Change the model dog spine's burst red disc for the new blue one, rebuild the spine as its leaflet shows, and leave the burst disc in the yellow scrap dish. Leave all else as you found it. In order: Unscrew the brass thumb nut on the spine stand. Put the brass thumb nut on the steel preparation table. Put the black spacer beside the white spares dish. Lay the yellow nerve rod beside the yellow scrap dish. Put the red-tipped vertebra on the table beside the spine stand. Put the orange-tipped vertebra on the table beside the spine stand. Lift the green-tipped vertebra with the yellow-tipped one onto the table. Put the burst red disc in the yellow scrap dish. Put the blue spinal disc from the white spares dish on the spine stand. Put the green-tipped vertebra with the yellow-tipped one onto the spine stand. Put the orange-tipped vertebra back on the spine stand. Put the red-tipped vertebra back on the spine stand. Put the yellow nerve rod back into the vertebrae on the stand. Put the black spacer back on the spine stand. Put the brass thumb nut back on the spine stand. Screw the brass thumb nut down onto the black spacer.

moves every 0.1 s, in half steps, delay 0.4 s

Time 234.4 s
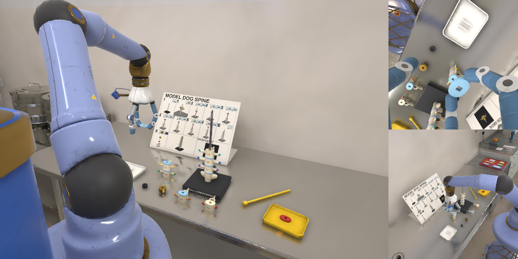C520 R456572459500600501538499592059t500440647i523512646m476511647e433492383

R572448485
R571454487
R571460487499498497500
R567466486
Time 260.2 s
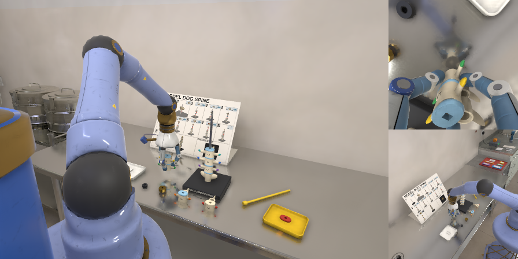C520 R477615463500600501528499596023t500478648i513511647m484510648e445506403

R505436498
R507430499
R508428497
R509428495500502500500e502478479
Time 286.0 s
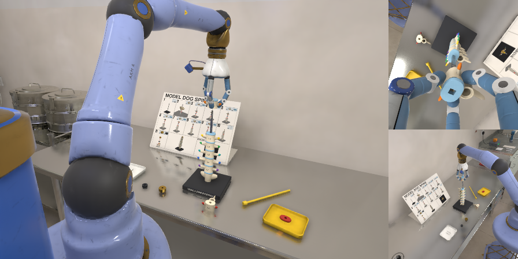C520 R520547448500600500543500590023t500480647i518510646m485508647e468487387

R502502501500504500500
R502504501500508500500
R500508500
R498510499
R500514500
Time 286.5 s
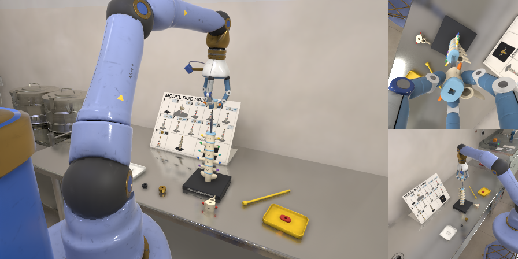C520 R520547449500600500543500590023t500480647i518510646m485508647e468487387

R500516500t500513494m510489493
R500518500
R501518498
R501518498
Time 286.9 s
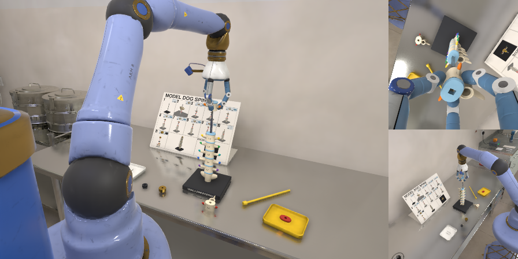C520 R520550449500600500546500589023t500480647i518510646m485508647e468488387

R500516500
R500512500e493504506
R500510500
R497510501
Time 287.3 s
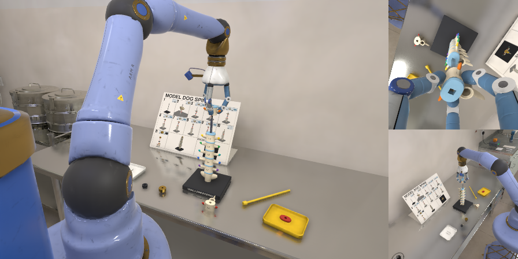C520 R520553448500600500546500589023t500480647i518510646m485508646e467488387

R500508500
R502506501
R502508501
R500510500
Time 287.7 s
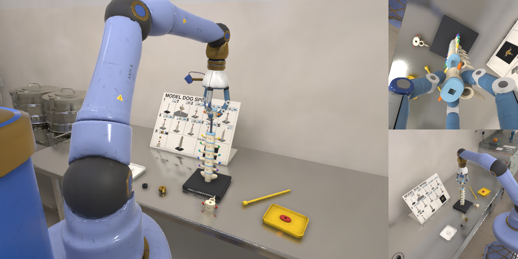C520 R520556449500600500546500589023t500480647i518510646m485508646e466488388

R500508500
R500504500
hold
Ri491492495m509489494
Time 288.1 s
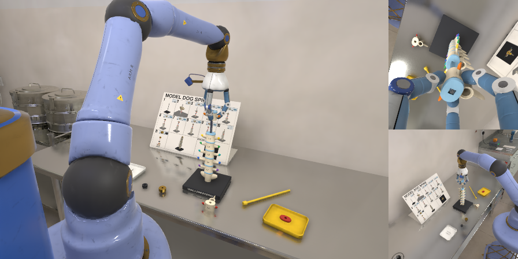C520 R520558449500600500546500589023t500480647i518510646m485508646e466489388

hold
R500500500
R501506498
R501512498
R500514500
R500516500
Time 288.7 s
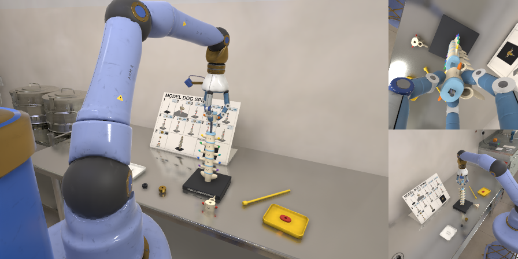C520 R520559449500600500546500589023t500480647i518510646m485508647e466489389

R500518500
R500518500
R500514500
R500514500
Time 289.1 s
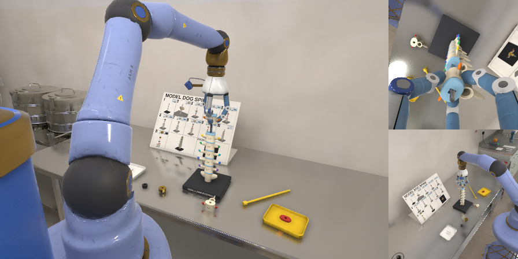C520 R520561449500600500546500589023t500480647i518510646m485508647e466489389

R500514500
R498514499
R500514500
R500514500
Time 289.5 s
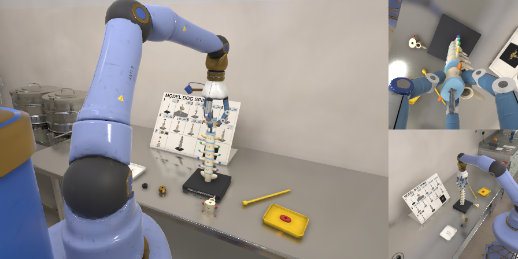C520 R520565449500600500546500589023t500480647i518510646m485508647e466490390

R501512498
R499508497i492491495m509490495
R499506497
hold
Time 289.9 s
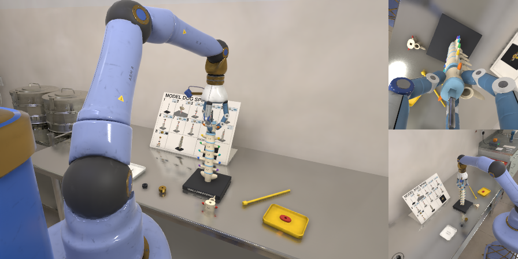C520 R520568449500600500546500589023t500480647i518510646m485508647e466490390

R500502500
hold
hold
hold
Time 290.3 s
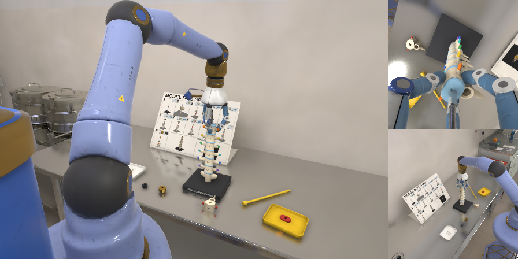C520 R520570449500600500546500589023t500480647i518510646m485508647e466490390

Rt500507497i496495498m504495497
Rt500501500i499500500m501500500
Rt500499500i501500500m499500500
Rt500498500i501501500m498500500
Rt500498500i502501500m498500500
Rt500498500i502501500m497501500
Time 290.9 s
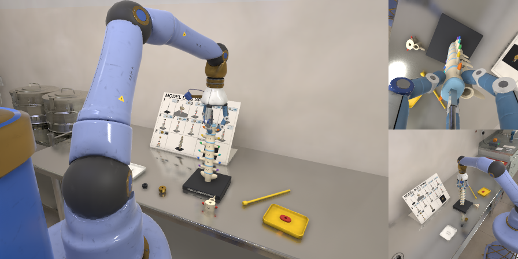C520 R520570449500600500546500589023t500480647i519511646m485508647e466490391

Rt500492500i508504500m490506500
Rt500487500i512507500m487508500
Rt500488499i512507500m487508499
Ri506504500
Rt500497500i502501500
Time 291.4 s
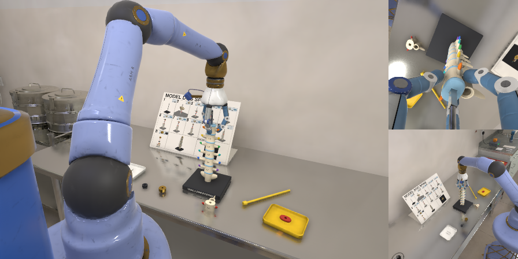C520 R520570449500600500546500589030t500476647i521512646m482510647e466490391

hold
hold
hold
R500494500
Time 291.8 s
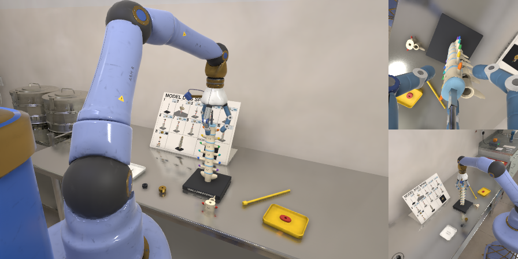C520 R520570449500600500546500589058t500463646i533519647m468518646e466490391

R501486498
R501478498
R500474496
R497468492
R497464488
R493464475
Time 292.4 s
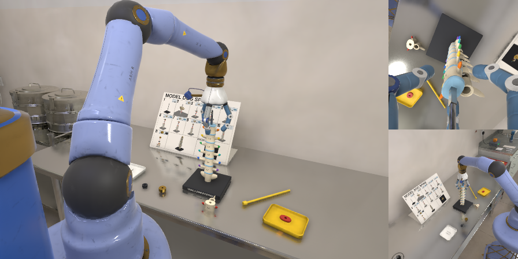C520 R520569448500600500546500589060t500463647i533519647m467519646e466490390

R490470463
R487484449
R487500440
R488518432e487472449
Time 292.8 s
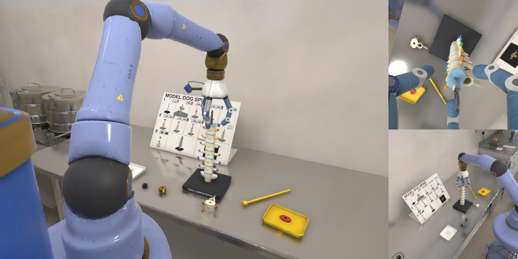C520 R519562447501600500546499589060t500463647i533519647m467519646e466488387

R490534432
R492548438
R496558444499498502500
R497566451499496502500
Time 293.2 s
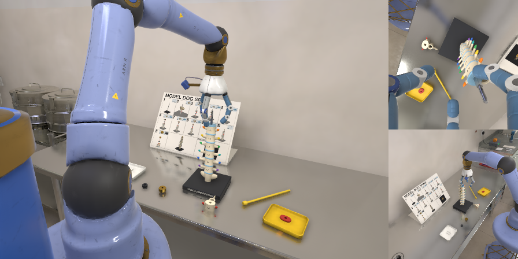C520 R517559437501600501546499589060t500463647i533519647m467519646e464482378

R500570459
R502574466498496499500
R504574471
R505572478500496500500
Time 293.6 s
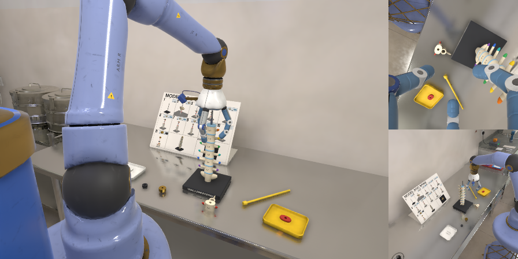C520 R516568424500600501545499589060t500463647i533519647m467519646e463478369

R506572481
R506568487501496498500
R505566489e509522539
R503562493
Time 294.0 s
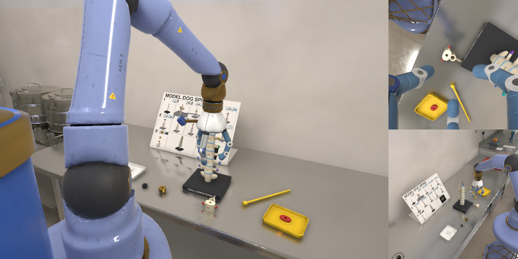C520 R516584416500600500543500590059t500463647i533519647m467519646e465478371

R502558494
R503554497
R504550500
R504546502
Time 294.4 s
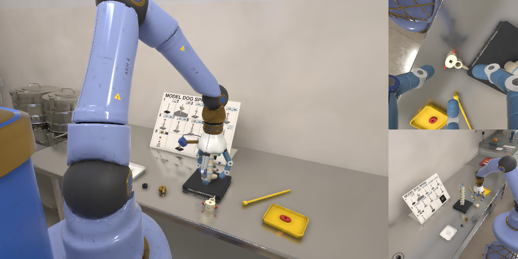C520 R518600413500600500541500591059t500463647i533519647m467519646e467484381

R502540501502498501500
R501536498
R501532498
R500528500
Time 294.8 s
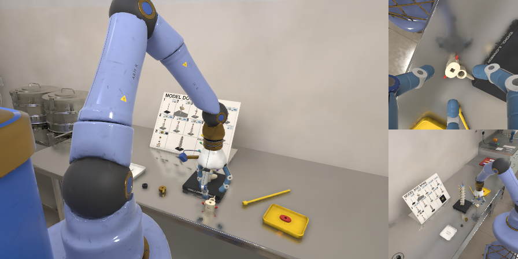C520 R518610413500600500541500591059t500463647i533519647m467519646e470487386

R500524500
R500520500
R500518500
R502514501
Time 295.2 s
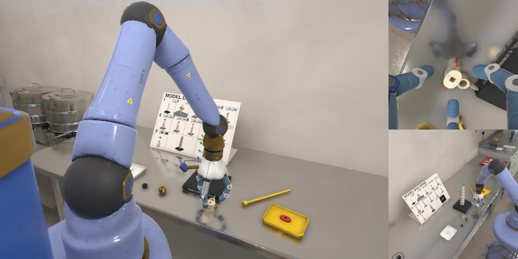C520 R518618412500600500540500592060t500463647i533519647m467519646e474491390

R502510501
R500504500
hold
hold
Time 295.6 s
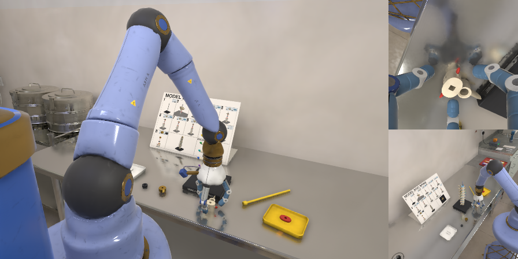C520 R518623413500600501540499592060t500463647i533519647m467519646e477493393

hold
Rt500506500i496498500m504498500
hold
Rt500506500i496498500m504498500
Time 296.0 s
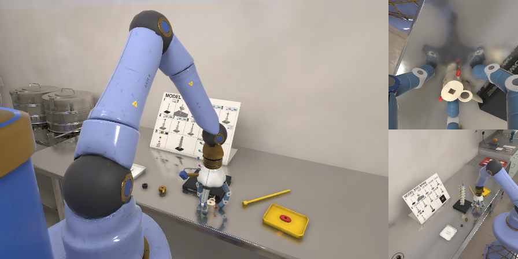C520 R519625413500600501540499592060t500463647i533519647m467519646e477494393

Rt500506500i496498500m504498500
Rt500506500i496498500m504498500
Rt500506500i496498500m504498500
Rt500506500i496497500m504498500
Rt500506500i496497500m504498500
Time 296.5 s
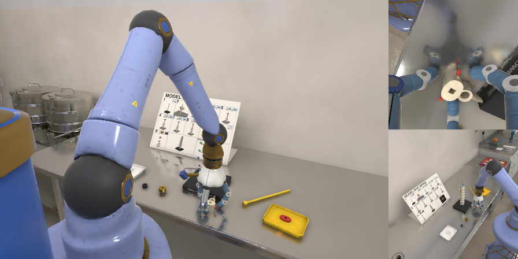C520 R519624413500600501540499592050t500469647i529517647m471517646e477494393

Rt500506500i496497500m504498500
Rt500506500i496498500m504498500
Rt500506500i496498500m504498500
Rt500506500i496498500m504497500
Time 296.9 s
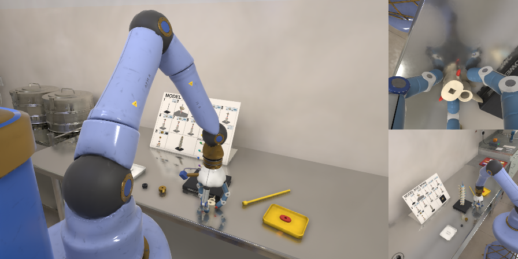C520 R519624413500600501540499592038t500476647i525515647m475514646e477494393

Rt500500499i498499500m499500500
Rt500505497i495497497m505496497
Rt500509495i490494495m510493495
Rt500511495i489493494m512492494
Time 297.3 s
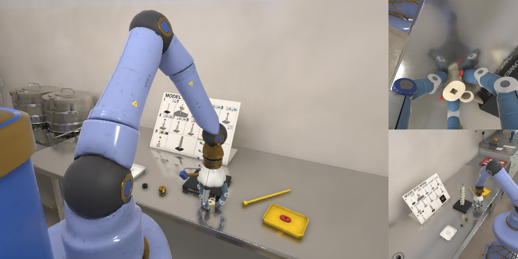C520 R519624413500600501540499592027t500483647i520512647m479513647e477494393

Rt500508496i491495496m509494496
R500496500
R500492500t500508497
R500486500
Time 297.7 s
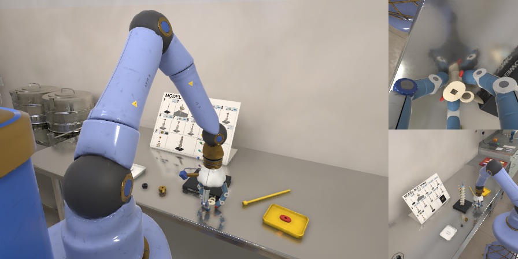C520 R519625413500600501540499592025t500484647i519511646m480512646e477494393

R500478500
R500472500
R500468500e478488490
R500462500
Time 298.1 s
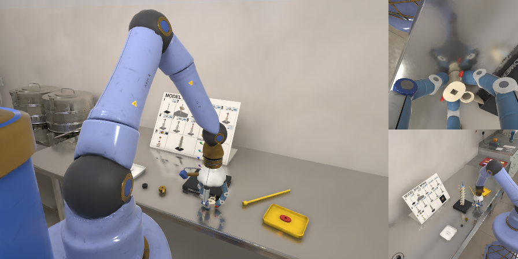C520 R519624413500600501540499592024t500484646i519511646m480512646e477494393

R497454501
R498448499
R500444500t500509496i491494496m511493496
R502438501t500510495i489493495m512492495
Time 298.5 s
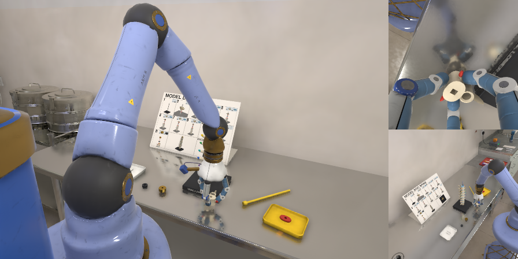C520 R519618413500600501540499592024t500484647i519511646m480512646e474491390

R502432501t500511495i488492495m513491494
R499428502498498499500i488492494
R500424504
R500424509
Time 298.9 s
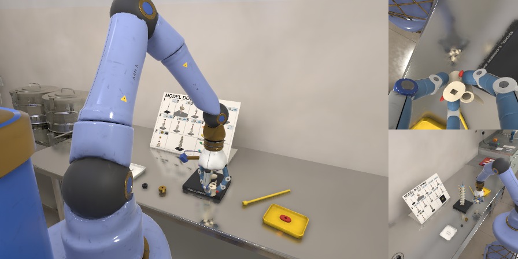C520 R518608413500600501540499592024t500485647i519511646m480512646e470486384

R499424513499498502500
R498422514
R500422515
R501422518
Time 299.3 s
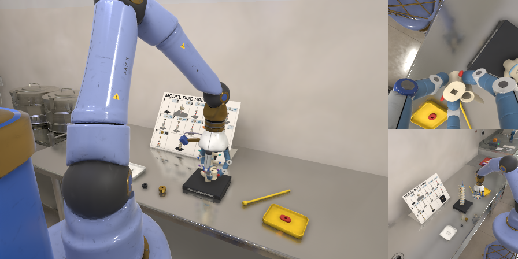C520 R518593413501600501539499592024t500485647i518511646m481512646e466480375

R502422520498498499500
R502426525
R501432527500498500500
R501438529e494504513
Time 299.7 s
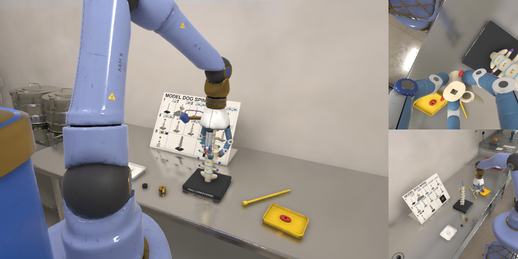C520 R518576416500600501538499592024t500485647i518511646m481512646e465477367

R502440531
R499444537
R500450539499498502500
R500456539
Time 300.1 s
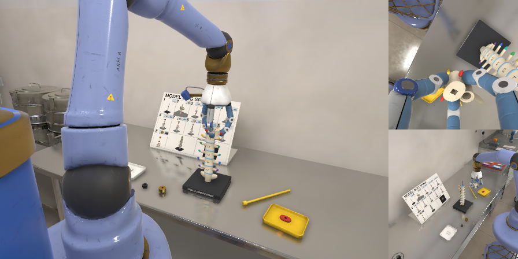C520 R519561420501600500537499593024t500485647i518511646m481512646e465476364

R500462541
R500468541
R500474541
R500482541
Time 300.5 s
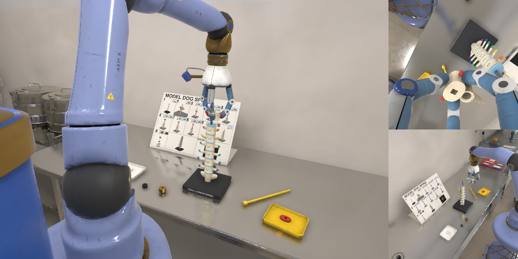C520 R519549427500600500537500593024t500485647i518511646m481512646e464477368

R500486541t500509496i490494496m510492495
R500494539t500511495i489493495m512491494
R503502534t500508497i493495497m508493496
R502508529t500508496i492494496m509492495
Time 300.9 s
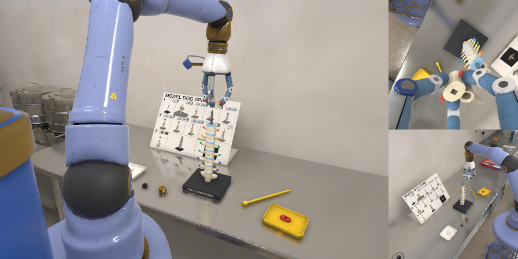C520 R518542436500600500536500593024t500485647i518511646m481512646e465481376

R503514523i492495497m509493496
R500518515
R499520508
R498518504
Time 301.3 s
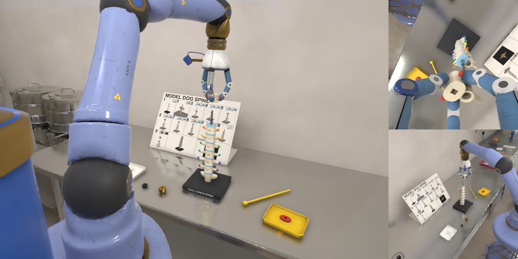C520 R518540444500600500536500593024t500485647i519511646m481512646e467485383

R501516503
R502514501
R500510500
R500506500
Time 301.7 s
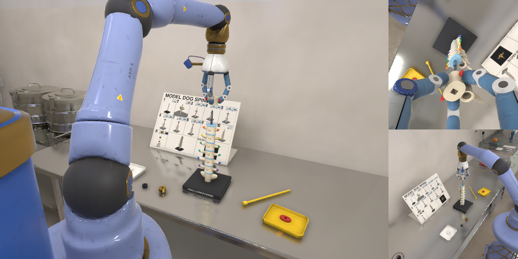C520 R518544447500600500536500593024t500484646i519511646m480512646e467487386

hold
R500500500
hold
hold
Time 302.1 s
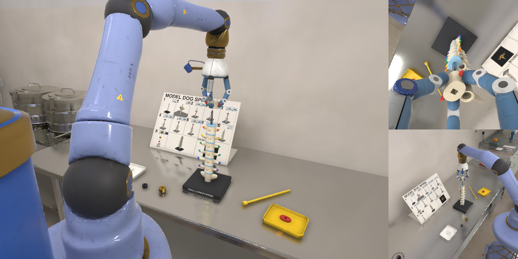C520 R519547448500600500536500593024t500484646i519511646m480512646e467487386

R500502500
R499506502t500508497i493494496
R499510502
R500512500
R500512500
R500514500
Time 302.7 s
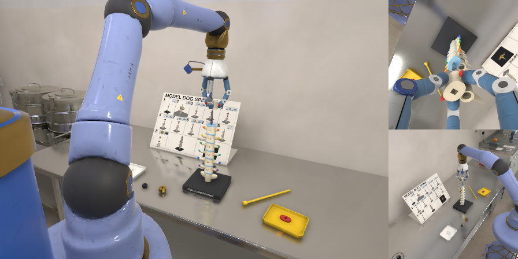C520 R518548448500600500536500593024t500484647i519511646m480512646e467487386

R500518500
R500518500
R500516500
R501516498
